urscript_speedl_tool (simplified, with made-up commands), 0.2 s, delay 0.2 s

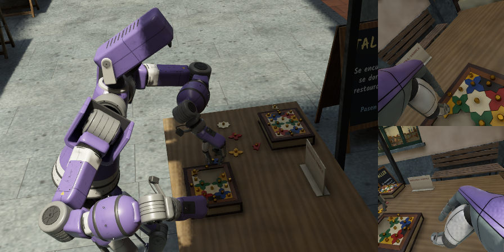R -62 924 1075, -1 70 71, 100 0 1, 15, tips 15 26 124, 15 68 125, 6 44 74, -10 40 66. L 11 998 1399, 0 100 0, -96 0 29, 7, tips 15 -31 125, 15 -63 125, 6 -44 74, -10 -40 66. Base. Camera 1135, -4 51 86, 100 9 0

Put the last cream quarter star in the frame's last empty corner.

right: speedl(in_tool([0.000, 0.000, 0.000, 0.00, 0.00, 0.00]), a=5)
right: rq_move(217)
right: set_thumb([0.000, 0.000, 0.000])
right: set_index([0.000, 0.000, 0.000])
right: set_middle([0.000, 0.000, 0.000])
right: set_ring([0.000, 0.000, 0.000])
left: speedl(in_tool([0.000, 0.000, 0.000, 0.00, 0.00, 0.00]), a=5)
left: rq_move(236)
left: set_thumb([0.000, 0.000, 0.000])
left: set_index([0.000, 0.000, 0.000])
left: set_middle([0.000, 0.000, 0.000])
left: set_ring([0.000, 0.000, 0.000])
set_base([0.018, 0.132, -0.17])
